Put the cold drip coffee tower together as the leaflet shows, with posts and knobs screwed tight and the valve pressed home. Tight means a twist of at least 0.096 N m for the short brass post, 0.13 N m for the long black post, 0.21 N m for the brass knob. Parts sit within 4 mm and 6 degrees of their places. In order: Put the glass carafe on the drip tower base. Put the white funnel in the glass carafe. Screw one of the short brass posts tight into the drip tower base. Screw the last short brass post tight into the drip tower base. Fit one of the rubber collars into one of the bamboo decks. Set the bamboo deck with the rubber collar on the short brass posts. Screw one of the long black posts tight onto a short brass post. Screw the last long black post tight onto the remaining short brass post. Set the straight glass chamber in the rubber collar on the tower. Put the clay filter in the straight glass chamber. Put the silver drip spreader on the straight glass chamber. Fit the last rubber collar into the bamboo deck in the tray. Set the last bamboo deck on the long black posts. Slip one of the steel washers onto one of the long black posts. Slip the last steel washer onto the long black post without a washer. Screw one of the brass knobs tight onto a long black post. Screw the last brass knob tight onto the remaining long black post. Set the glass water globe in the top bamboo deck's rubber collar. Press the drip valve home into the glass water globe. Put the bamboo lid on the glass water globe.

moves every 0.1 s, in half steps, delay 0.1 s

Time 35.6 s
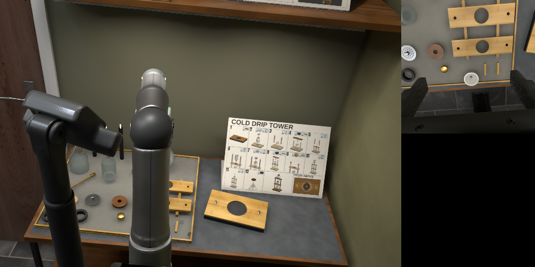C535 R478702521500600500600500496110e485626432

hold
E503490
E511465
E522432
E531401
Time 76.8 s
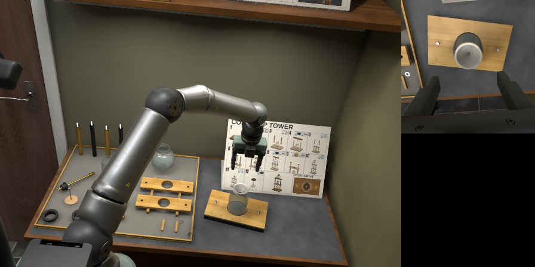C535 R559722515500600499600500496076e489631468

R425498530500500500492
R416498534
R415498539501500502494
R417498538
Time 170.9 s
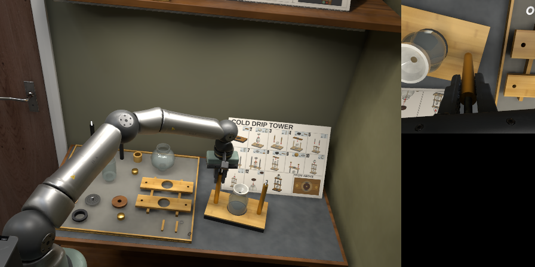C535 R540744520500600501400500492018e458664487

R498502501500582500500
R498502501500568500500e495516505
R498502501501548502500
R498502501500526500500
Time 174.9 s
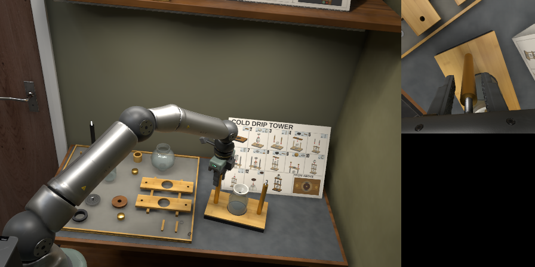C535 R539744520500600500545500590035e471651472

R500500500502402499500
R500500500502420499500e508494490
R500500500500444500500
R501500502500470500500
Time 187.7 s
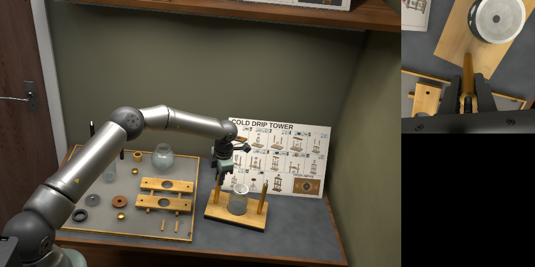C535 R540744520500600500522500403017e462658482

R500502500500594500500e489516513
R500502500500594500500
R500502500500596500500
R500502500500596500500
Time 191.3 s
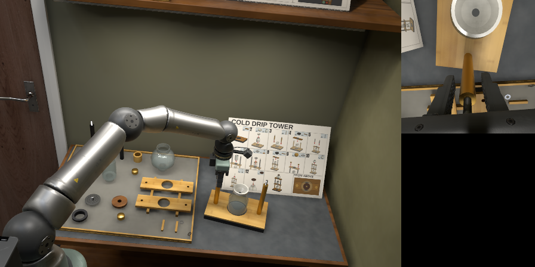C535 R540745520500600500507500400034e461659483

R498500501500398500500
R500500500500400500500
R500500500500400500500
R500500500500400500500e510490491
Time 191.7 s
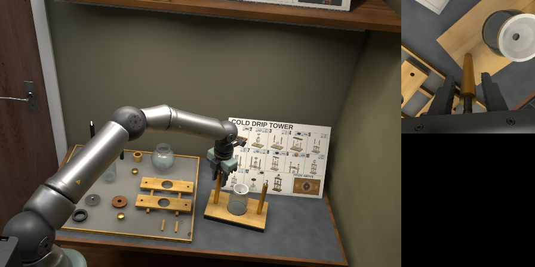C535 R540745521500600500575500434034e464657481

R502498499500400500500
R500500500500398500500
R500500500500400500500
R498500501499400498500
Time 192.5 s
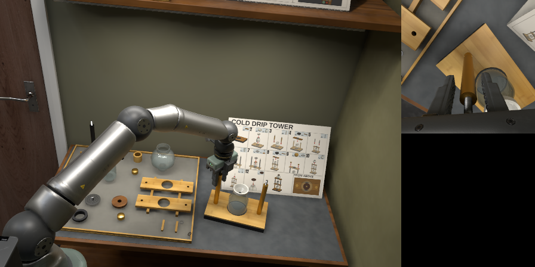C535 R540745520500600500568500573034e469652475

R499498498500400500500
R500500500500398500500
R500500500500402500500e511496487
R500500500500422500500
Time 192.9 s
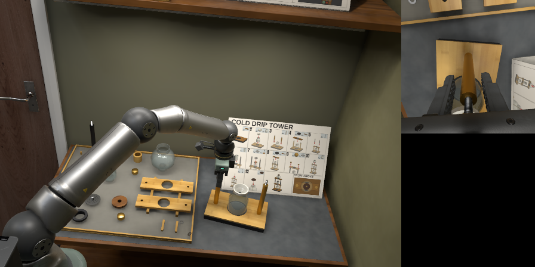C535 R540745520501600500508500600034e473650471

R498500501500444500500
R500500500500470500500
hold
hold
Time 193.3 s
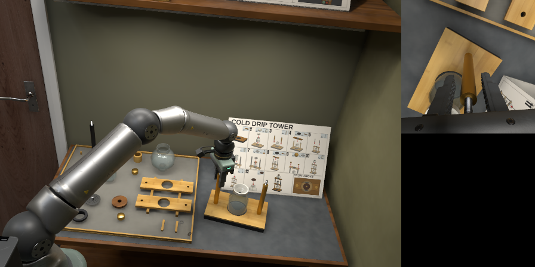C535 R540745520501600500463500593034e474650469

R500500500500500500466
hold
hold
hold
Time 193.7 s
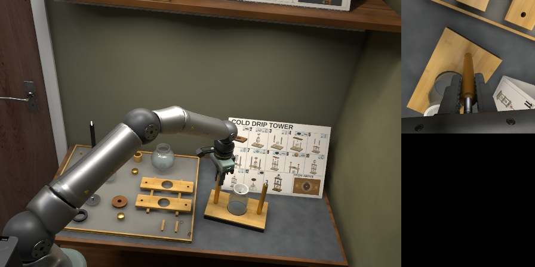C535 R540745520501600500463500593017e474650469

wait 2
R500500500500520500500
R500500500500544500500
R500500500500568500500
R500500500500586500500
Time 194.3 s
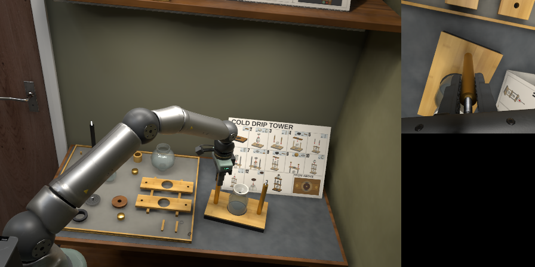C535 R540745520500600500485500599018e474650470

R500500500500592500500
R500500500500594500500e484506519
R500500500500594500500
R500500500500594500500
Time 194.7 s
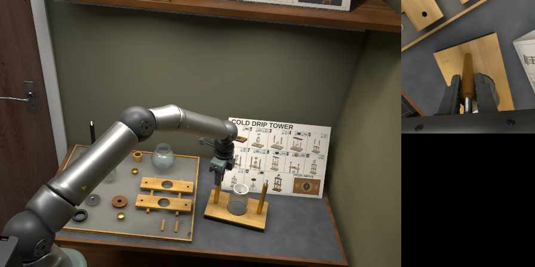C535 R540745520500600500553500585018e471651473

R500500500500594500500
R500500500500594500500e484510517
R500500500500594500500
R500500500500594500500
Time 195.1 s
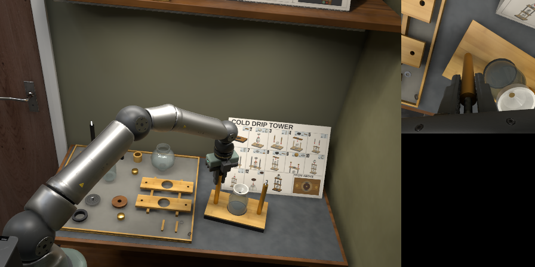C535 R540745520500600500593500537018e468653476

R500500500500594500500
R500500500500594500500
R500500500500594500500e486514516
R500500500500592500500
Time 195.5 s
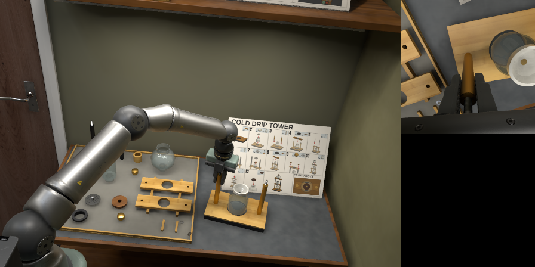C535 R540745520500600500591500458018e465655479

R500500500500574500500
R500500500500554500500
R500500500500528500500
R500500500500508500500
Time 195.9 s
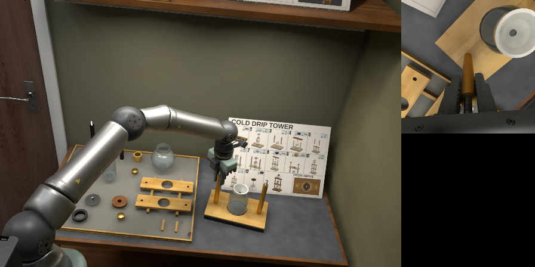C535 R540745520500600500559500419018e463657481

hold
hold
R500500500500520500500
R500500500500544500500
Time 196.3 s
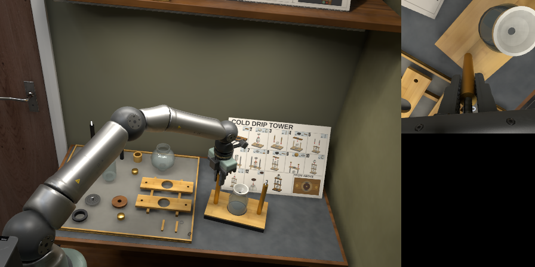C535 R540745520500600500556500417018e463657482

R500500500500566500500
R500500500500584500500
R500500500500594500500e487516514
R500500500500594500500
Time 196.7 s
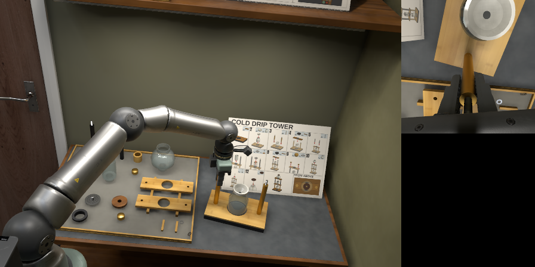C535 R540745520500600500505500400018e462659483

R500500500500594500500
R500500500500596500500
R500500500500596500500
R500500500500594500500e490516511
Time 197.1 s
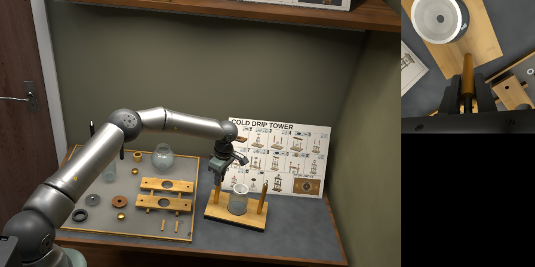C535 R540745520500600500444500417018e460662485

R500500500500594500500
R500500500500594500500
R500500500500594500500
R500500500500594500500
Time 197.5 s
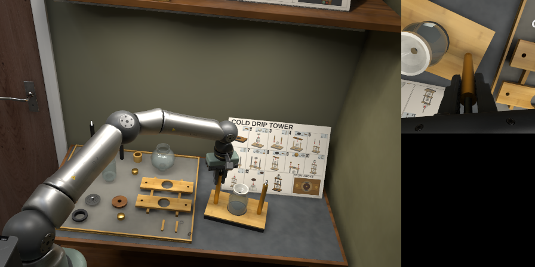C535 R540745520500600500401500483018e458665487

R500500500500594500500e492518508
R500500500500592500500
R500500500500576500500
R500500500500554500500
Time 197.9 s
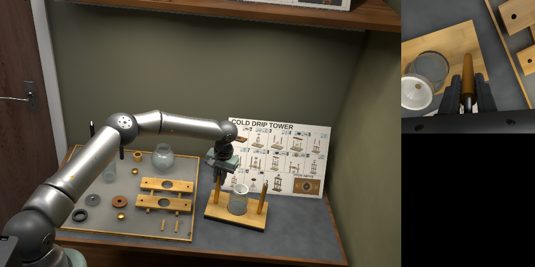C535 R540745520500600500413500550018e457668489

R500500500500528500500
hold
hold
R500500500500500500517
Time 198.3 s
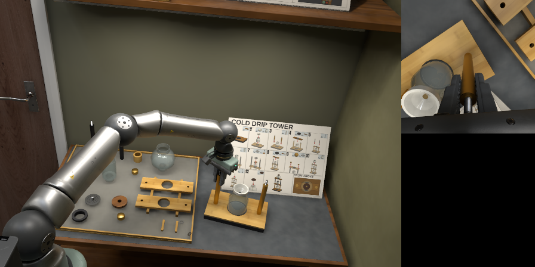C535 R540745520500600500424500565018e457668489

hold
hold
hold
R500500500500496500500
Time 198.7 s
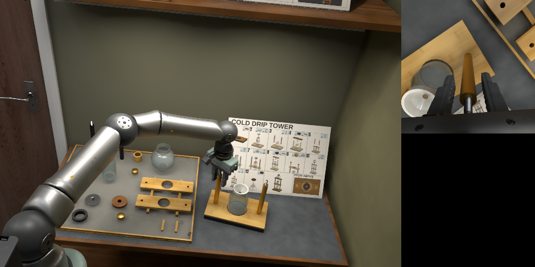C535 R540745520500600500424500565035e457668489

R500500500500478500500
R500500500500456500500
R500500500500430500500e503494497
R500500500500410500500
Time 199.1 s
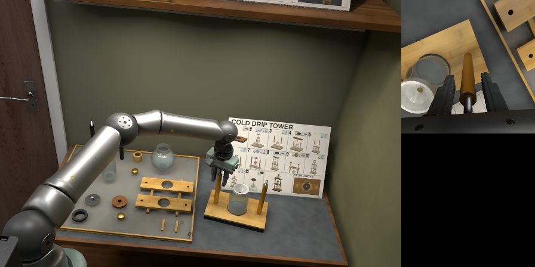C535 R540745520500600500411500545035e457668489

R500500500500400500500
R501500498500398500500e507488494
R500500500500400500500
R499500502500400500500
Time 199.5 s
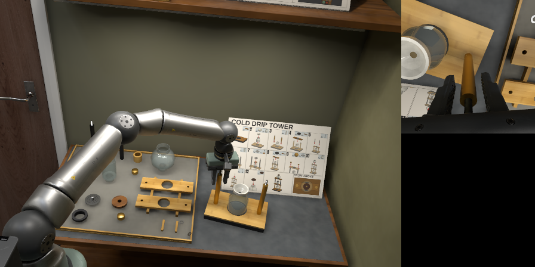C535 R540745520500600500404500471035e458665487

R500500500500400500500
R502500499500398500500e508490492
R500500500500398500500
R500498500500400500500
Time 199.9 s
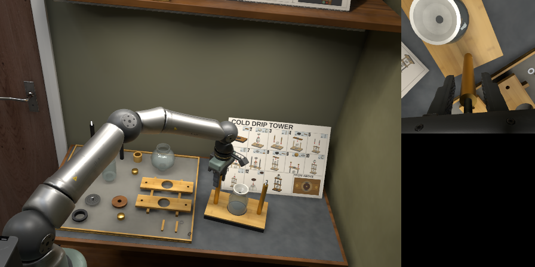C535 R540745520500600500451500413035e460662485

R500498500500400500500
R500500500500400500500e508490492
R500500500500398500500
R500500500500398500500
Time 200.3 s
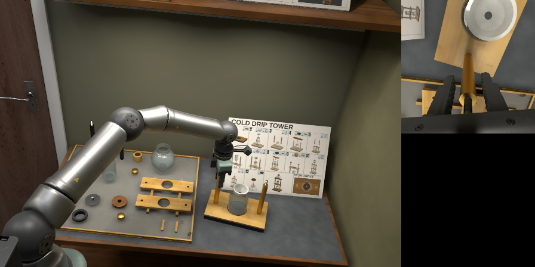C535 R540745520500600500526500403035e462659483

R500500500500400500500
R500500500500400500500
R500500500500400500500e508490490
R499500498500398500500
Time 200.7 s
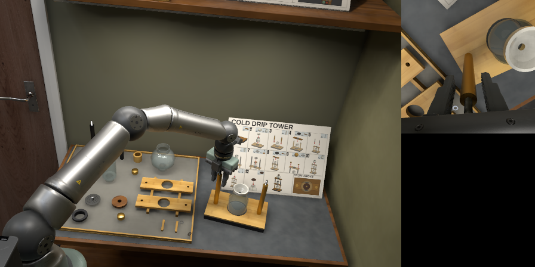C535 R540745520499600500586500449035e465656480

R498500501500398500500
R500500500500400500500
R500500500500400500500
R500500500500400500500
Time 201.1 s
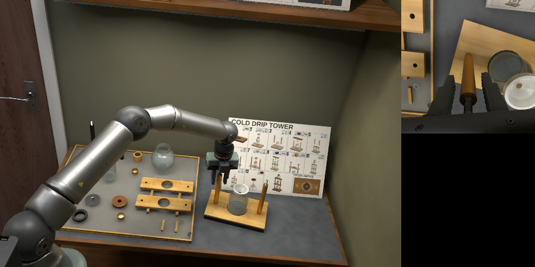C535 R539745520499600500597501524035e467654477

R502498499500400500500e509492487
R502500499502398499500
R499502502502398499500
R500500500500400500500
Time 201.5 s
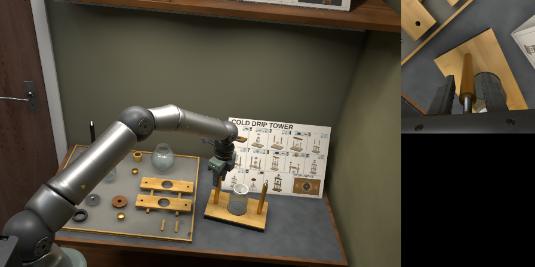C535 R540745520500600500553500585035e470652474

R500498500499400498500
R500498500500404500500
R498500501500420500500e508498490
R500502500500444500500
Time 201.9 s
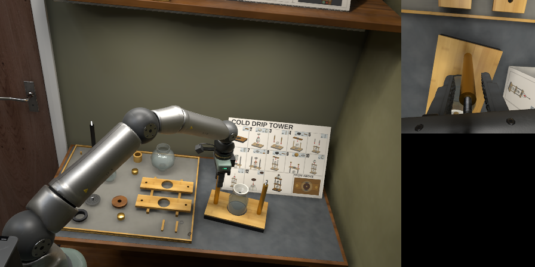C535 R540745520500600500490500599035e474650470

R500500500500470500500
hold
hold
hold
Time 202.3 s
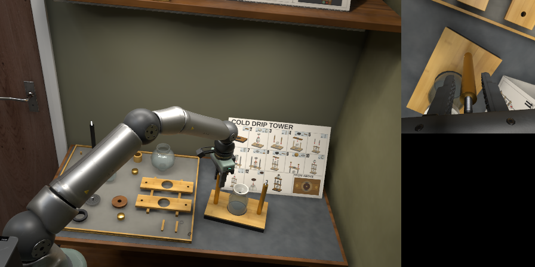C535 R540745520500600500463500593035e474650469

R500500500500500500466
hold
hold
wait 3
R500500500500518500500
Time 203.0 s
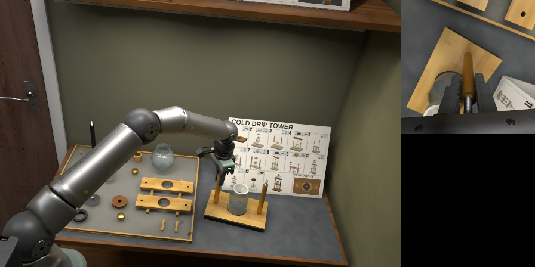C535 R540745520500600500463500593017e474650469

R500500500500538500500
R498500501500560500500
R498500501500576500500
R500500500500582500500
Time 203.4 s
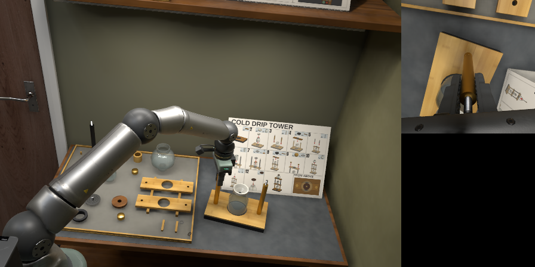C535 R540745520500600500490500599017e473650470

R500500500500584500500e484506517
R498500501500584500500
R498502501500584500500
R500502500500584500500
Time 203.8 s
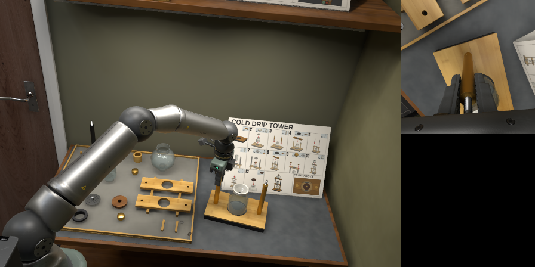C535 R540745520500600500551500586017e470652474

R500502500500584500500
R500502500500584500500
R500502500500580500500e486510516
R500502500500566500500
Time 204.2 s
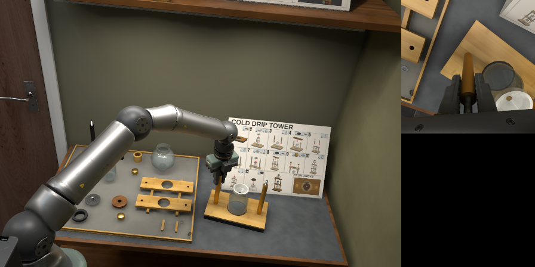C535 R540745520500600500589500545017e468653476

R500502500500548500500
R500502500500526500500
hold
hold
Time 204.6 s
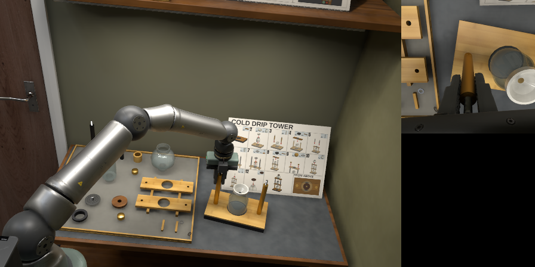C535 R540745520500600500600500502018e466654478

R500500500500518500500
R500500500500540500500
R500500500500560500500
R500500500500576500500
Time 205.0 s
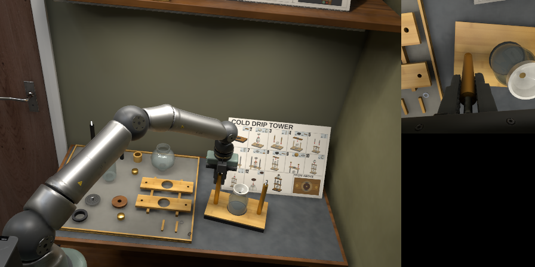C535 R540745520500600500599500487018e466655479

R500502500500584500500
R500502500500584500500e487516514
R500502500500586500500
R500502500500586500500
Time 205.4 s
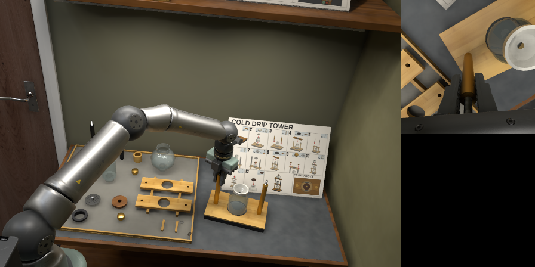C535 R540745520500600500575500433018e464657481

R500502500500586500500
R500502500500584500500
R500502500501584502500
R500502500501582502500e493516512
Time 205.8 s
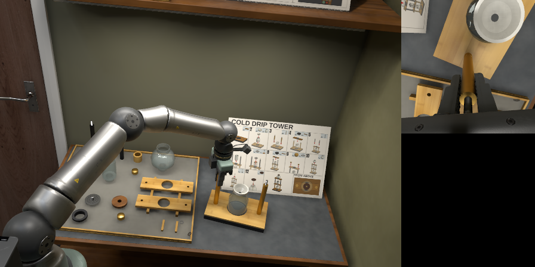C535 R540745520500600500520500402018e462659483

R500502500500568500500
R500502500500550500500
R500502500500528500500
hold
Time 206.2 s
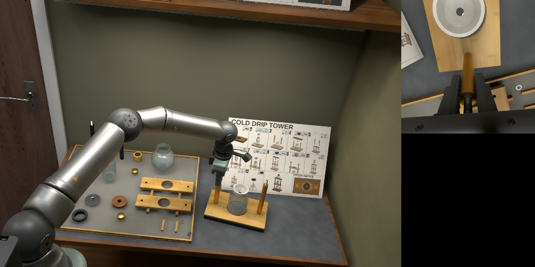C535 R540745520500600500470500405018e460661485

hold
R500502500500518500500
R500502500500538500500
R500502500500560500500
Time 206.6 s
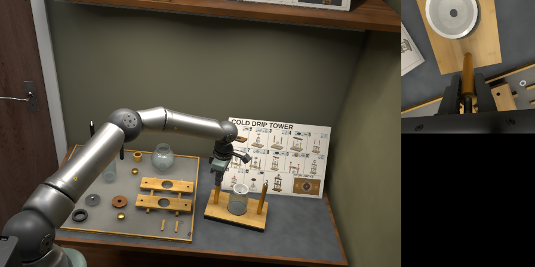C535 R540745520500600500461500408018e460662485

R500502500500576500500
R500502500500584500500
R500502500500586500500e492516508
R502502499500586500500
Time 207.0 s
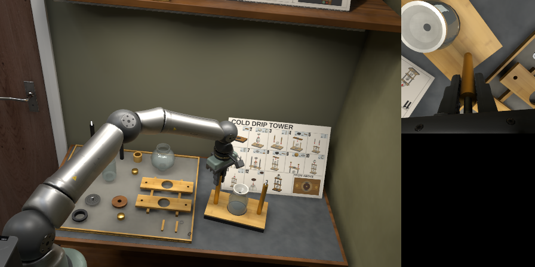C535 R540745520500600501420500440018e459663486

R501502498500584500500
R499502498500586500500
R500502500500586500500e492516508
R500502500500584500500
